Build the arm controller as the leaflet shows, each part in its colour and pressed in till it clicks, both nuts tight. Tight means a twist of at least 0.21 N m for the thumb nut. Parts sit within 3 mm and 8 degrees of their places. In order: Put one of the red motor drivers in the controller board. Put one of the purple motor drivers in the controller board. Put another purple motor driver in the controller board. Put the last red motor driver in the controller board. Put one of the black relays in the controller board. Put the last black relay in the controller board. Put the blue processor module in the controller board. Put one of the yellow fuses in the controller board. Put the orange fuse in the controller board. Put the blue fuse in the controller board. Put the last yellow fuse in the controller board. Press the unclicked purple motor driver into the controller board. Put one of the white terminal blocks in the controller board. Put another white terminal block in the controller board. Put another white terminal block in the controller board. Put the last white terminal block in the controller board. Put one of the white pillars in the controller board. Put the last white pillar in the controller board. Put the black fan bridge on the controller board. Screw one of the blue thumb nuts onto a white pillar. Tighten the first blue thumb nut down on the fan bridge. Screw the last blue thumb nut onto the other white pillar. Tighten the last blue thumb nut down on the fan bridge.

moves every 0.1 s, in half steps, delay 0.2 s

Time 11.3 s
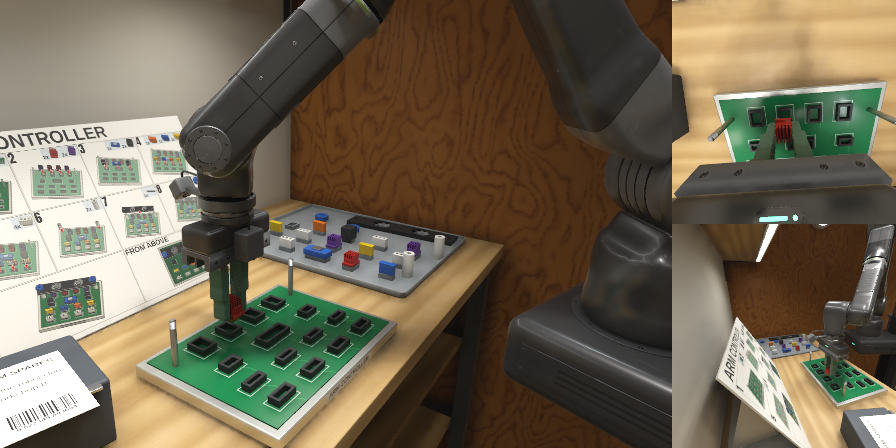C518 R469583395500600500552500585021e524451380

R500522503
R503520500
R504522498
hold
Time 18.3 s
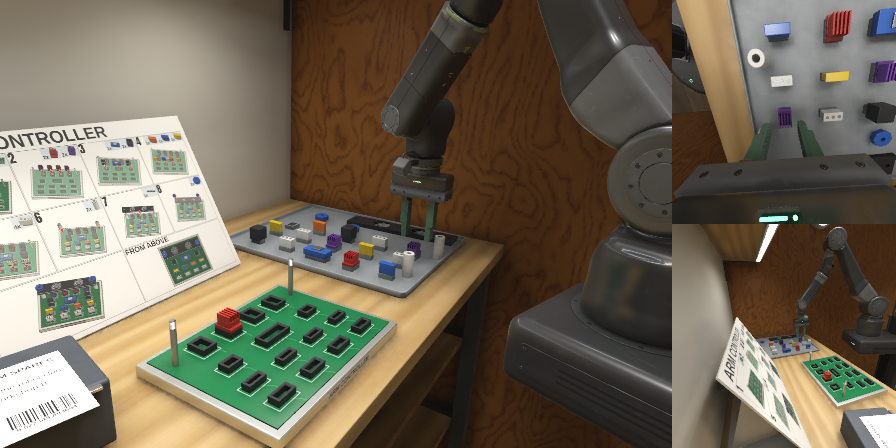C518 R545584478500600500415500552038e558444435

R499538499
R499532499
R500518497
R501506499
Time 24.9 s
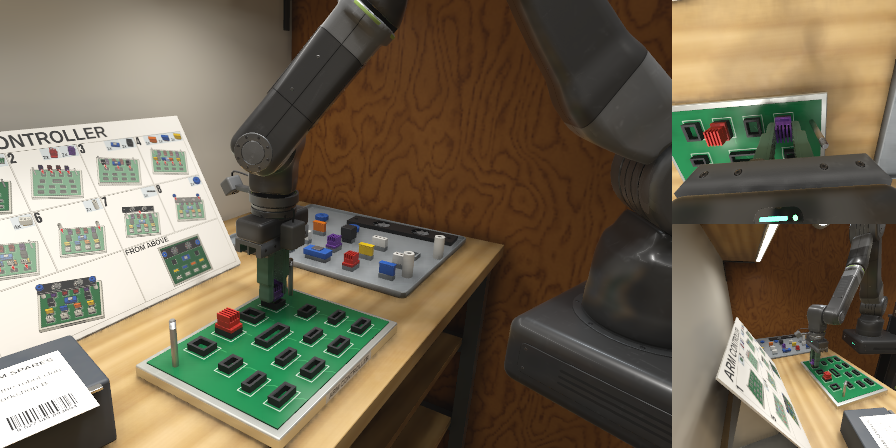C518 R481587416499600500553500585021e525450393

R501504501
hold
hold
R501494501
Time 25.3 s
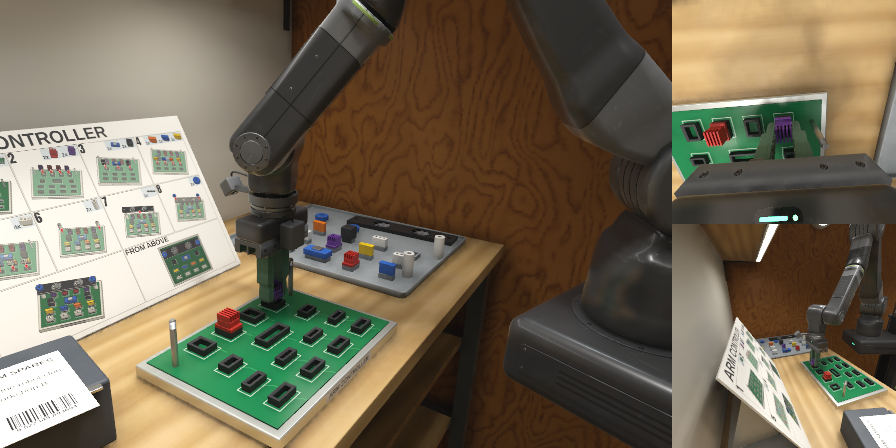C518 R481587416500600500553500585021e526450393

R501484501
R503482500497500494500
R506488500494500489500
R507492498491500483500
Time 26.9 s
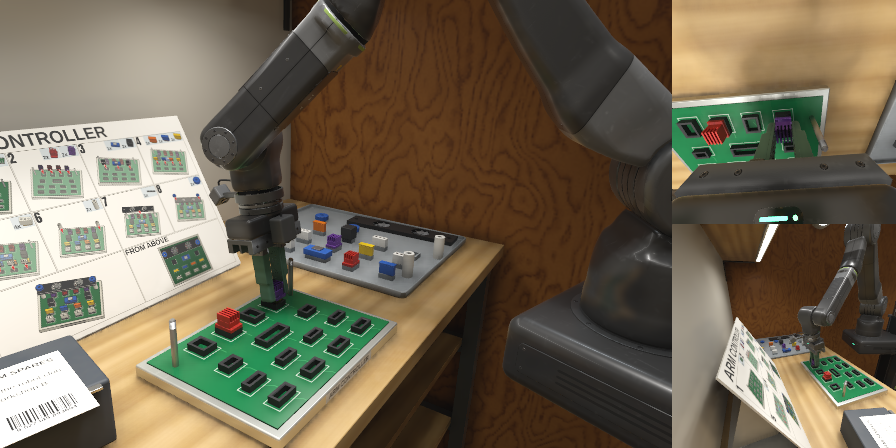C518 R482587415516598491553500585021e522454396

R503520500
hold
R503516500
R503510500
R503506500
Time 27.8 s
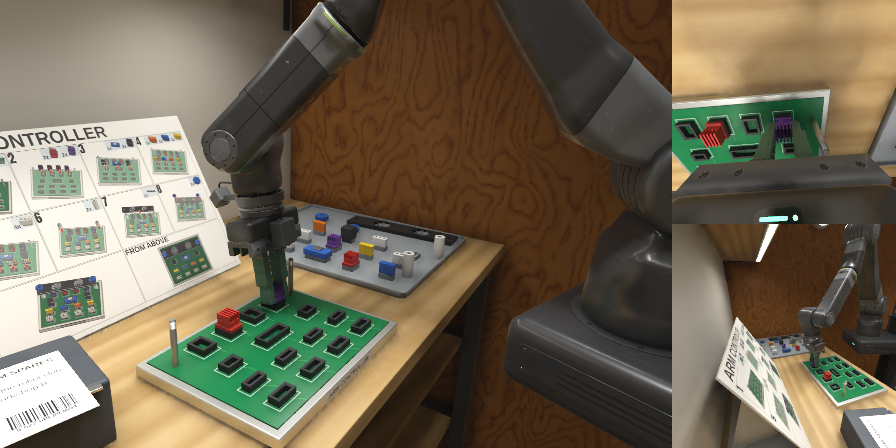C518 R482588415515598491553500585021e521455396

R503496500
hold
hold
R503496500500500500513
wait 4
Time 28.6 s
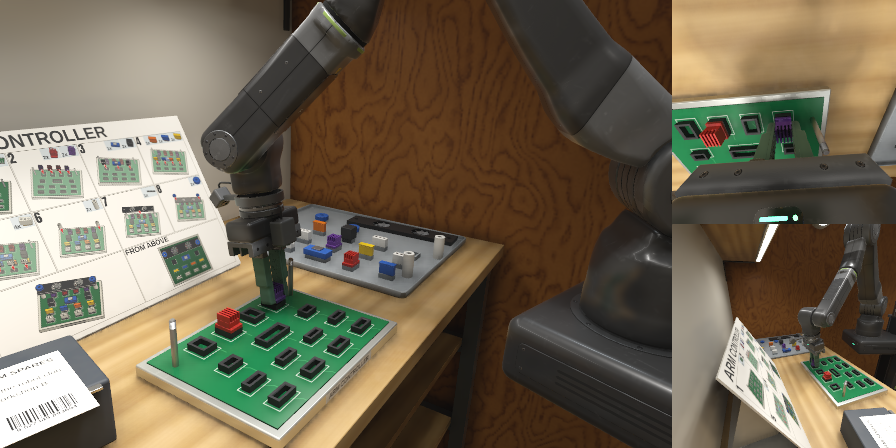C518 R482588415516598490553500585021e522454396

hold
hold
hold
R503476500
R504452501
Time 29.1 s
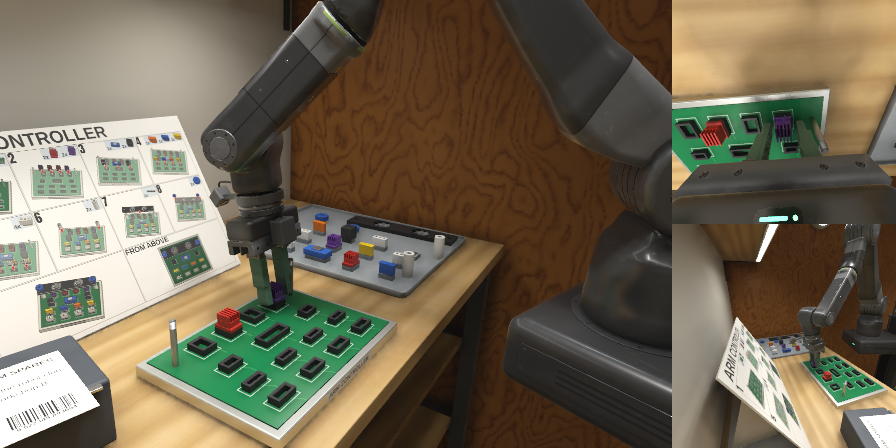C518 R482587415516598490553500585034e522454396

R510424510
R519412524
R535426550502500504500
R552454574504500507512
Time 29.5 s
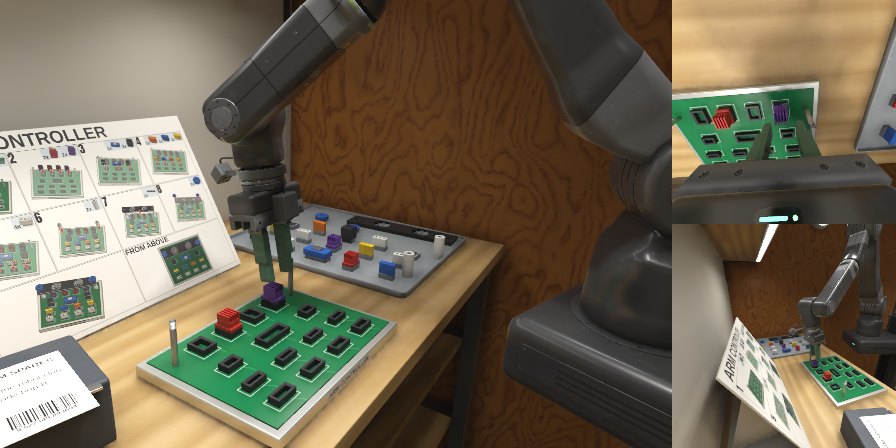C518 R485571419515598491553500585034e530446396

R559484589504500507500
R558504593504500507500
R554516598504500507500
R547516602506500505500
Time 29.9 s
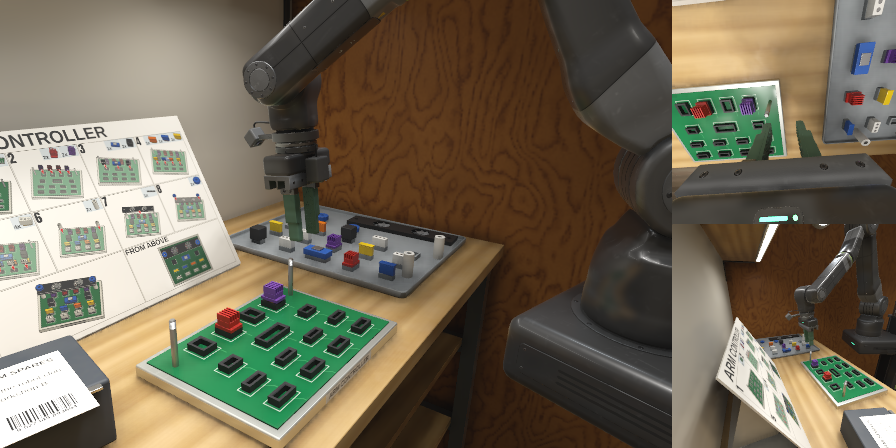C518 R495568435510599493553501585035e540441404

R537516606506500505500
R527514608506500508500
R519514611506500508500
R513516611506500505500
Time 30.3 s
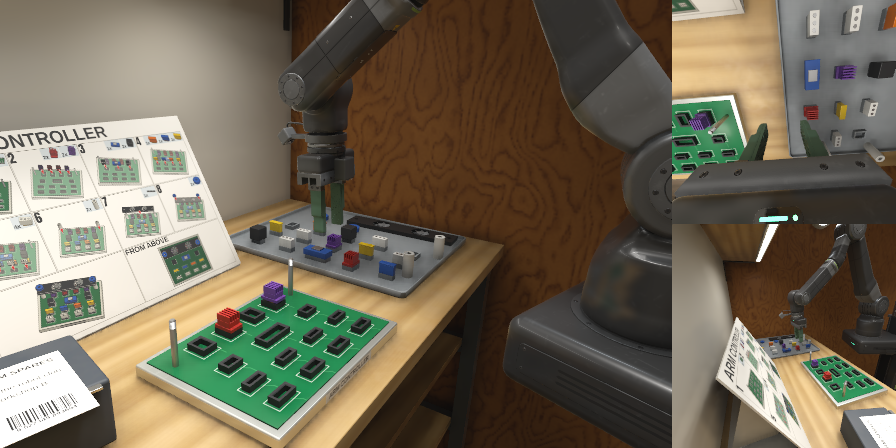C518 R503572461504600496553501585046e542443416

R510522609506500505500
R508530599506500505500
R506540563
R504546528
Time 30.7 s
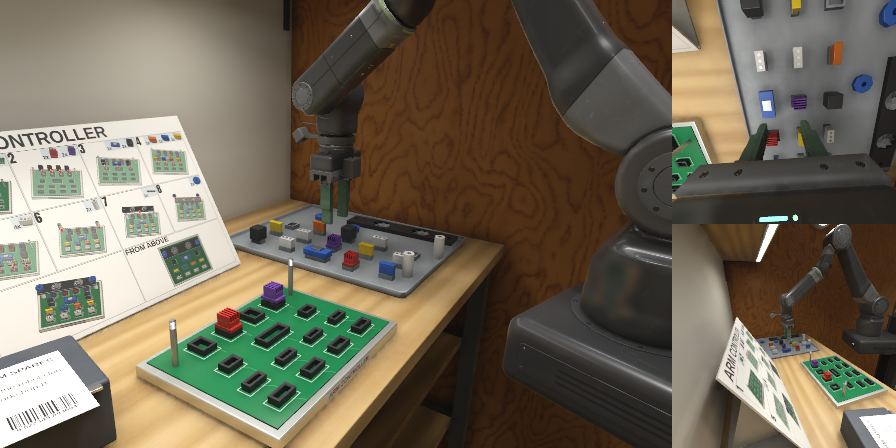C518 R505578483500600500553500585046e541450430

R502532504501500501500
R500510500
hold
hold
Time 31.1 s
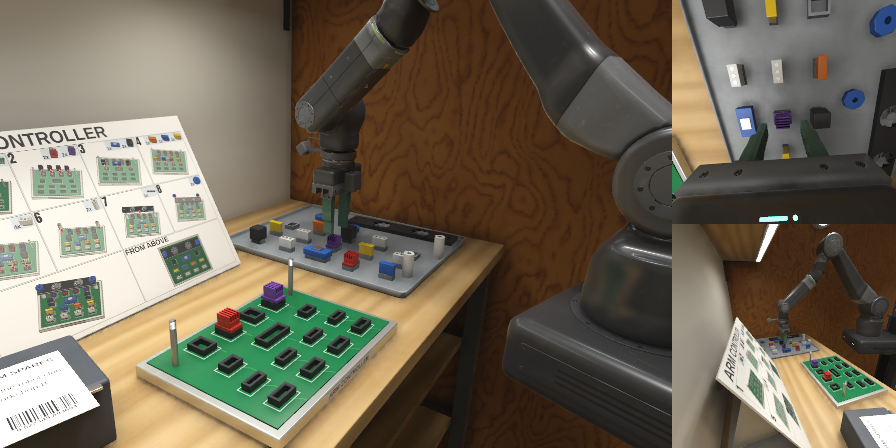C518 R505584485500600500553500585046e539455434

hold
hold
hold
R500500497
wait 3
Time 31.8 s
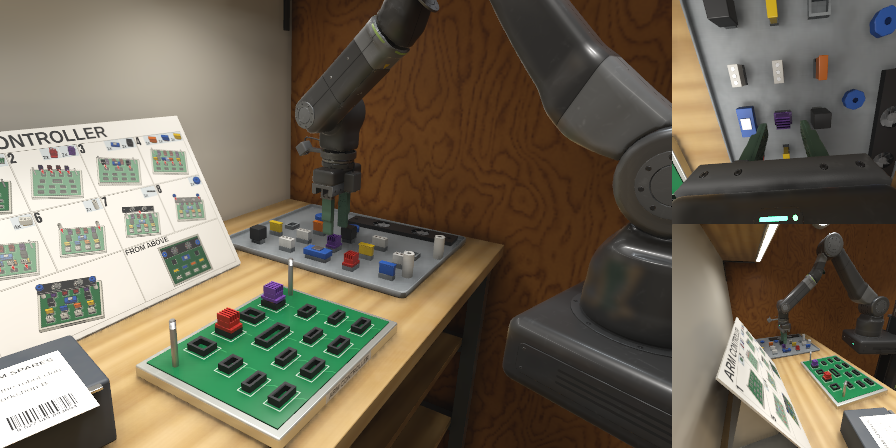C518 R505584485500600500553500585046e539455434

R501514499
R501530499
R500536500
R500532500
R501518499
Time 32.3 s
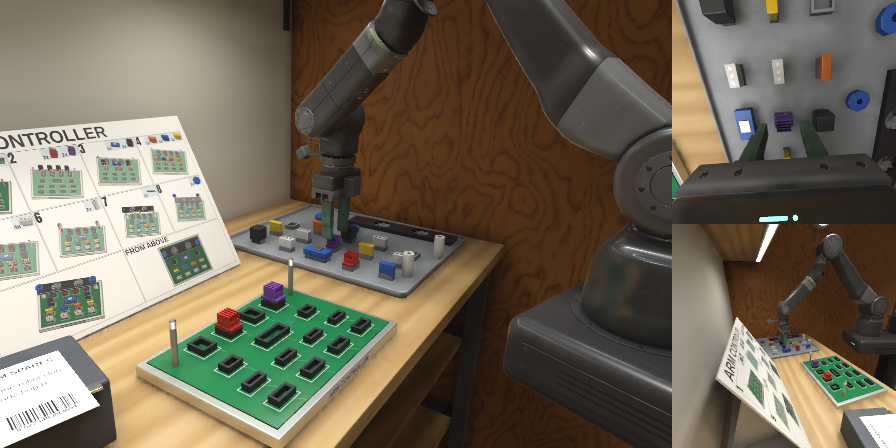C518 R505588485500600500553500585046e537458436

hold
hold
R501500499500500500460
R501500499500500500460
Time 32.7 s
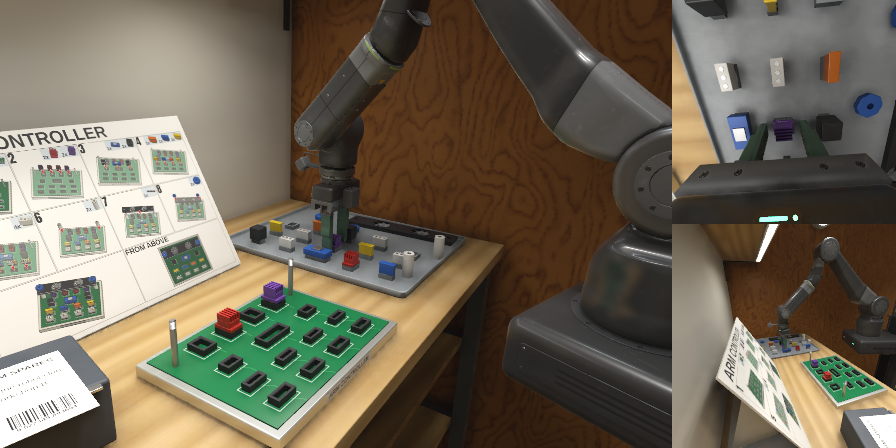C518 R505591485500600500553500585046e536459436

R501498499500500500460
hold
R501498499500500500466
hold
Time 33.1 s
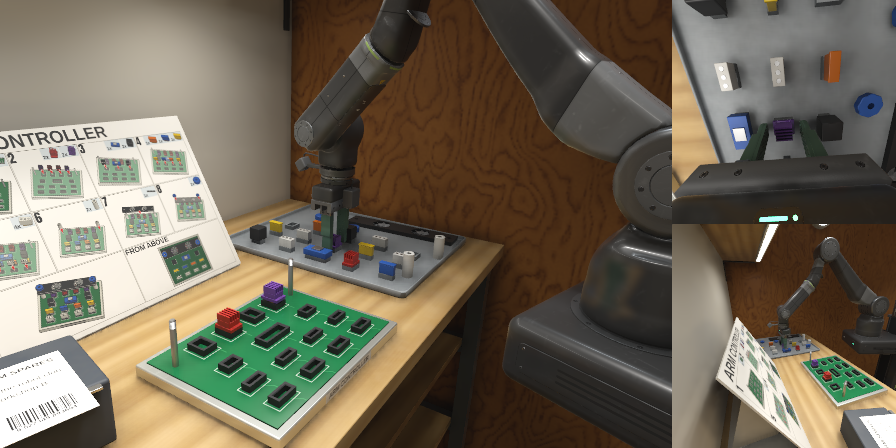C518 R505591484500600500553500585030e536459436

hold
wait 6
R500486500
R500470500
R500448494
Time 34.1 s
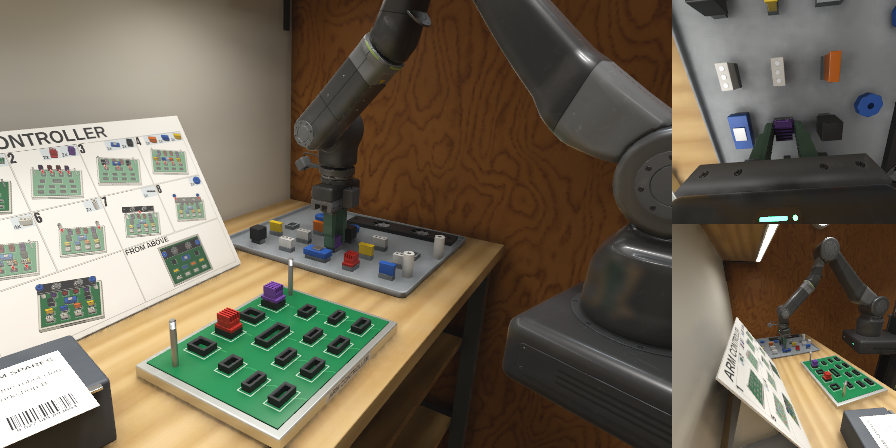C518 R505591484500600500553500585029e536459436

R498436487500502500500
R489434471500512500500
R482440452500522500500
R474458437500530500500
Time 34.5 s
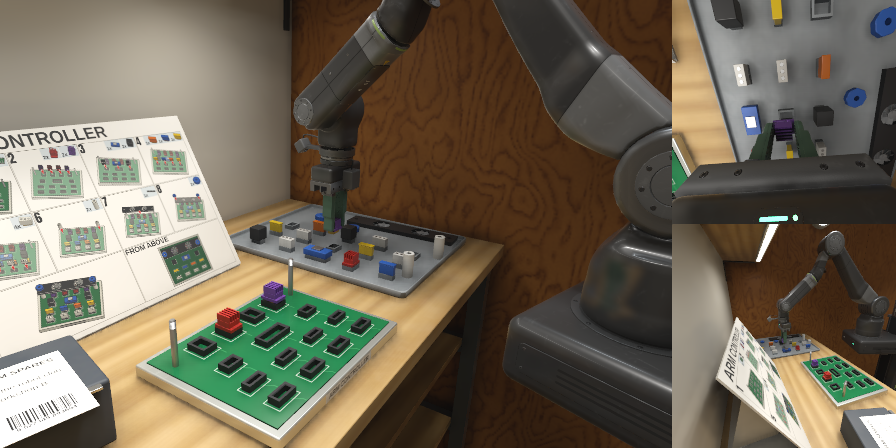C518 R504579482500600500556500583029e540452430

R471476426500534500500
R468486420499538501500
R466488416499538501500
R465490415500538500500
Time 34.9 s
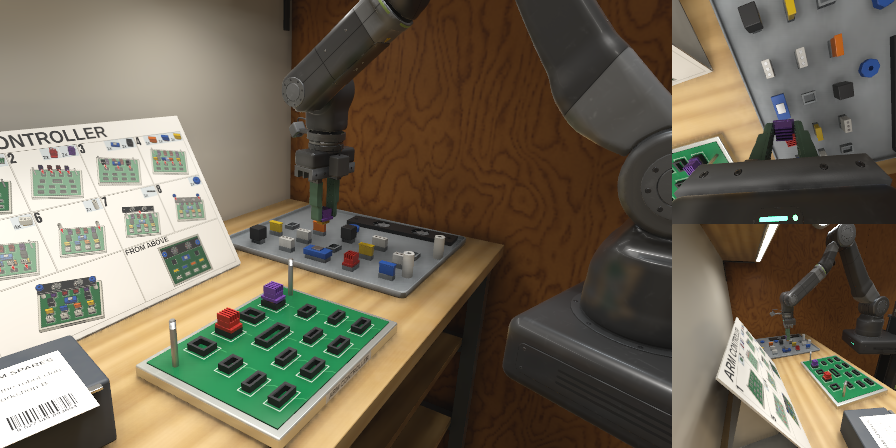C518 R497572467500600501575500567029e540446420

R465492415500538500500
R466492416499538501500
R466490416499538501500
R466490416499538501500
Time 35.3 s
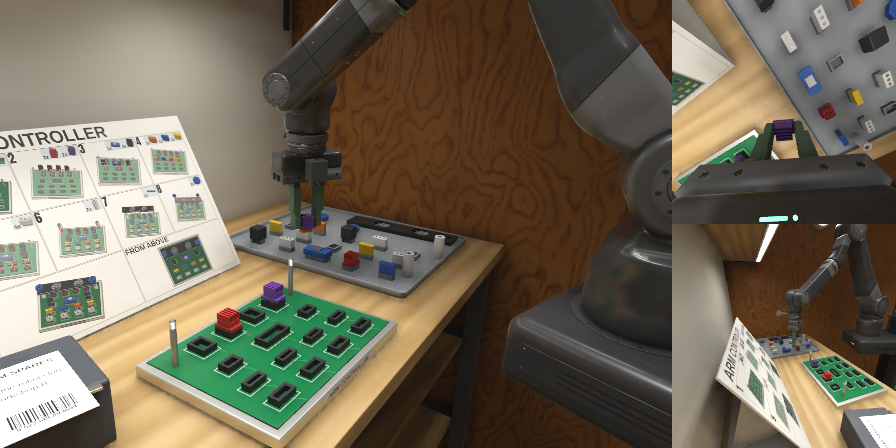C518 R489570447500600501592500540029e538443409

R465490415499538501500
R466490416499540501500
R466490416500540500500
R466490416499538499500
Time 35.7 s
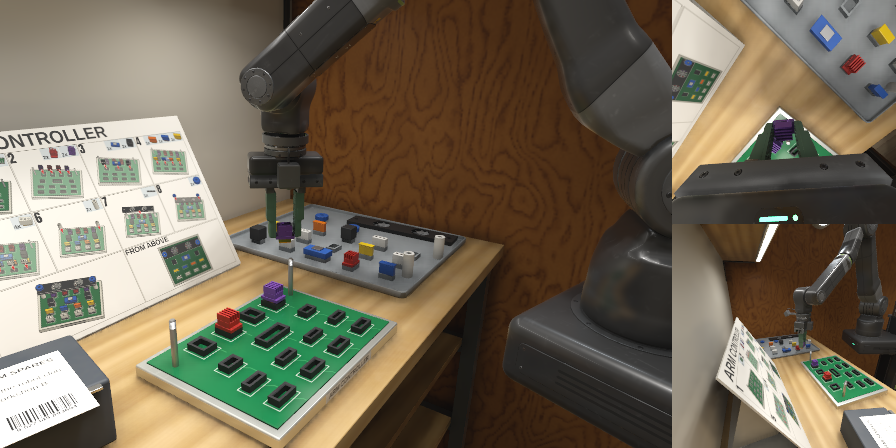C518 R482569431500600501599500516029e536442399

R466490416499538501500
R468490415499538501500
R468488415499538501500
R466490416500538500500
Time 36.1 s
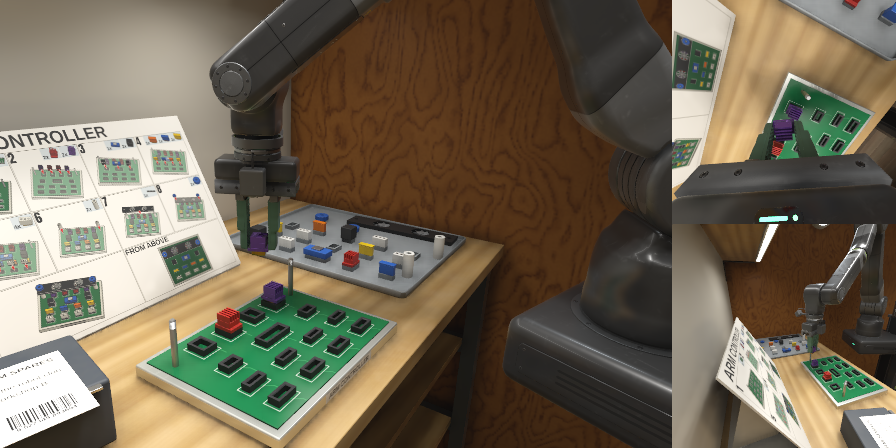C518 R474567413500600501599500487029e535442389

R468492417500538500500
R470500424499538501500
R473512433499536501500
R477540443499528501500
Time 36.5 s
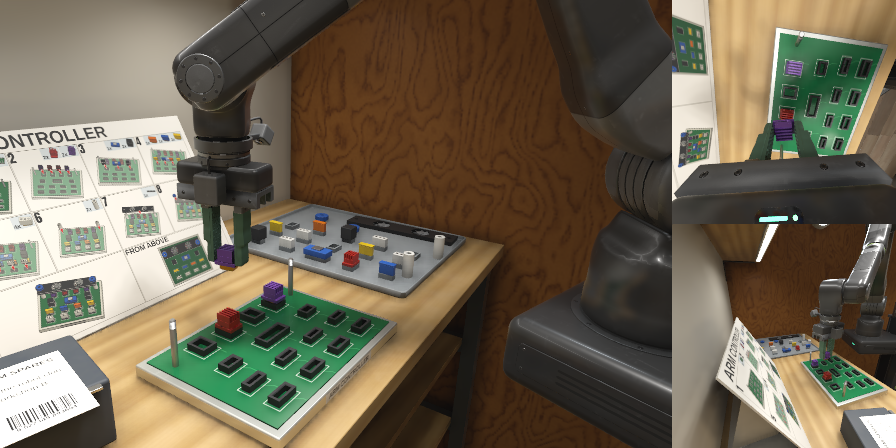C518 R467566395500600501592500460029e532443381

R483562454500518500500
R489568473
R497558492499502501500
R503534500
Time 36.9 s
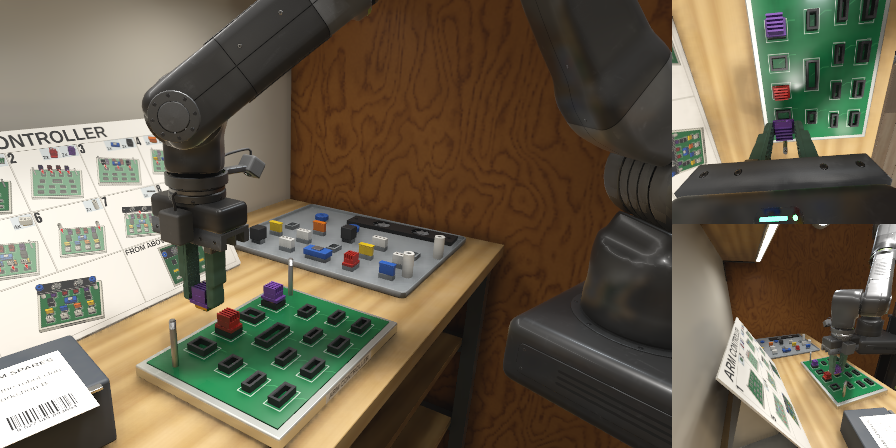C518 R462579385501600501585500447029e525450375

R503510500
hold
hold
hold
hold
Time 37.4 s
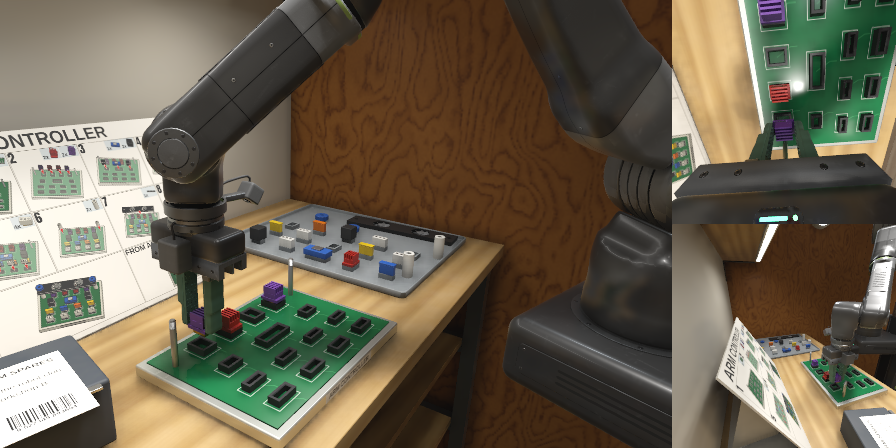C518 R462582385500600500585500447029e522453375

hold
R504498501
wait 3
R500512500
R497524500
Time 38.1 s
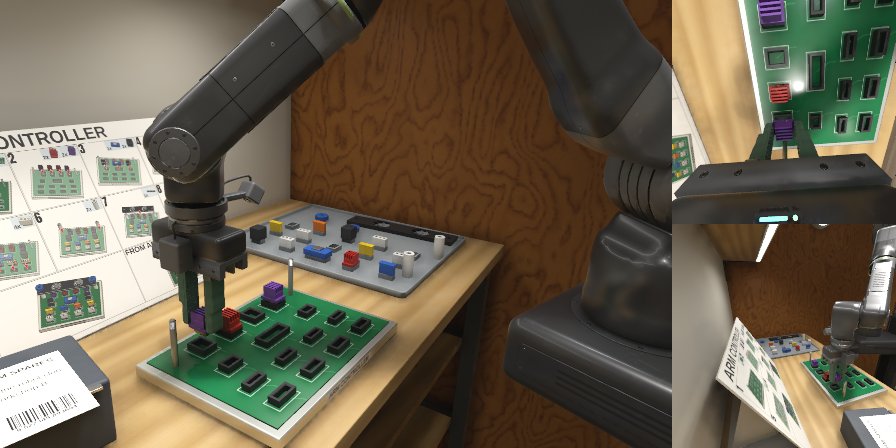C518 R463582385500600500585500447029e522453375

R499526499
R503520500
R504518501
R503522500
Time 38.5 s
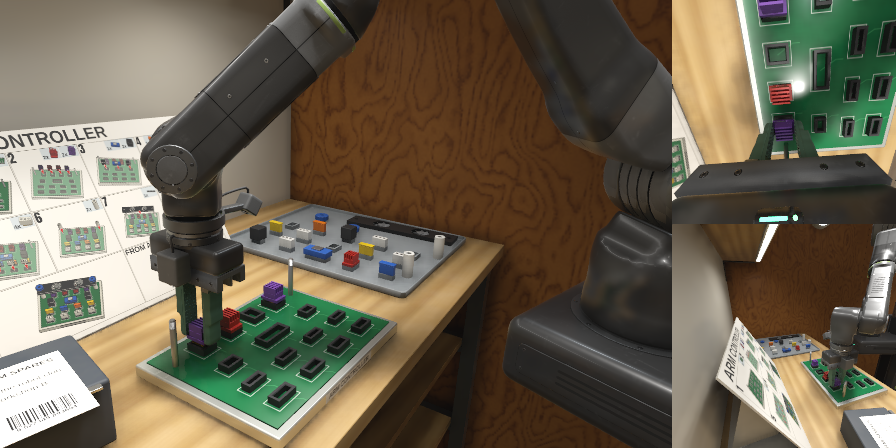C518 R462586385500600500585500447029e520455375

R503520500
hold
R504506501
R504502501
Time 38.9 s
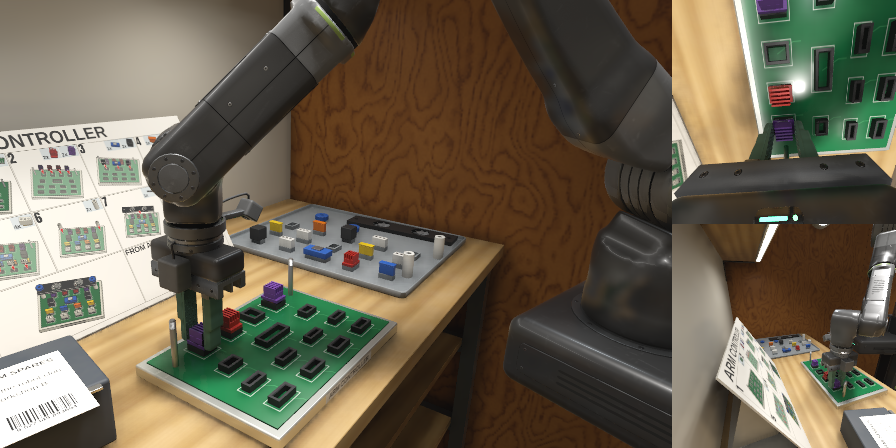C518 R462588385500600500585500447029e519456374

R504498501
R504496501
hold
hold
R503496500500500500513
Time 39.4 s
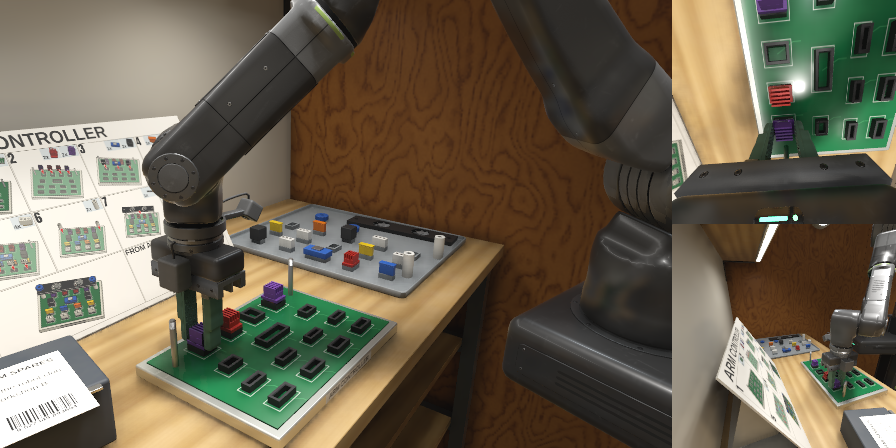C518 R462588385500600500585500447029e519456375

hold
hold
R503496500
hold
hold
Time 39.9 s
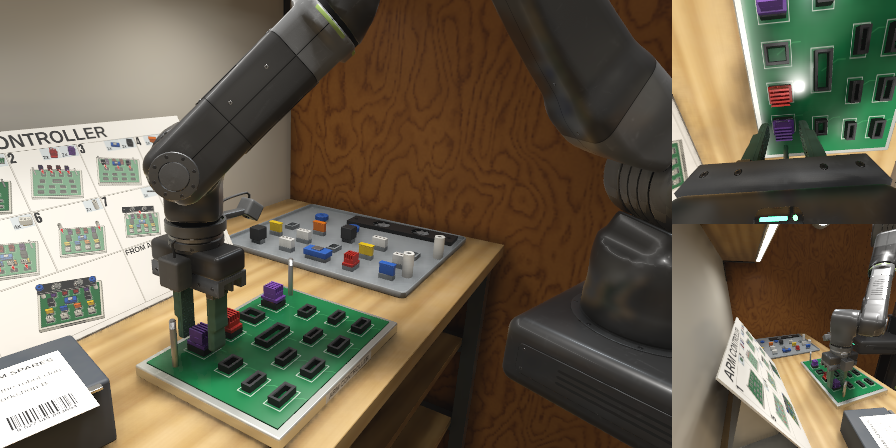C518 R462587385500600500585500447042e519456375

R503476500
R506452505
R521440528
R538444555500500500496
R553460578
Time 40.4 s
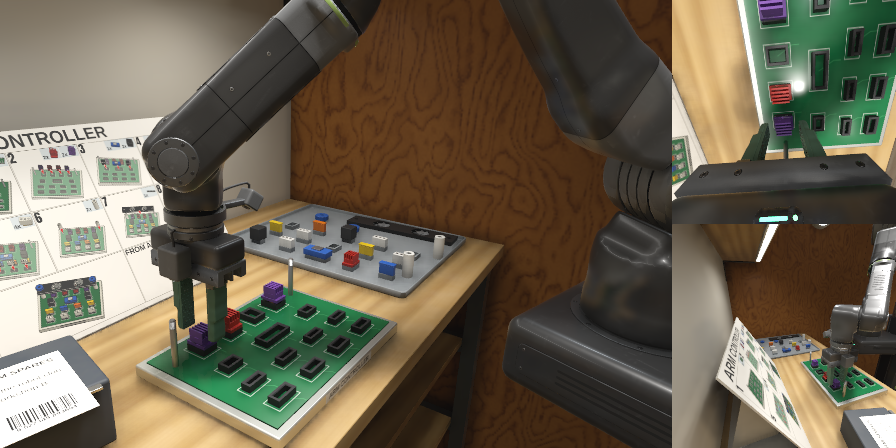C518 R464579388500600500585500447042e524451376

R562482589
R565494594
R564494596
R565492594
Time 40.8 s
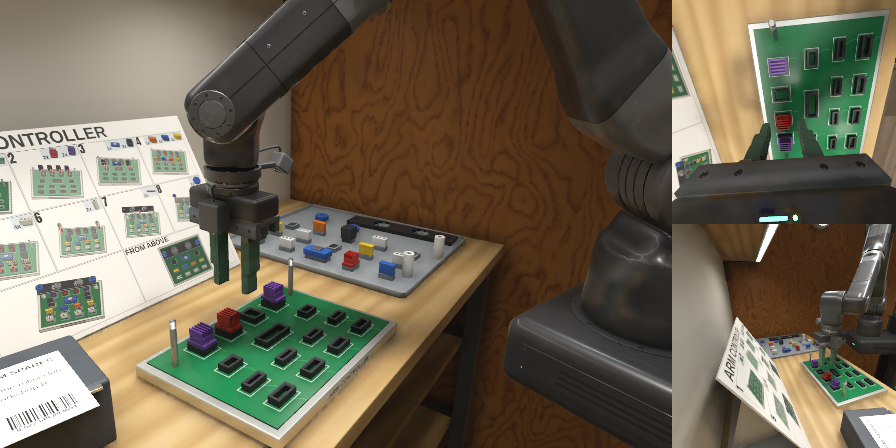C518 R474574403499600500585500447038e532444386

R565494594
R565494594501500499500
R565494594
R565494594
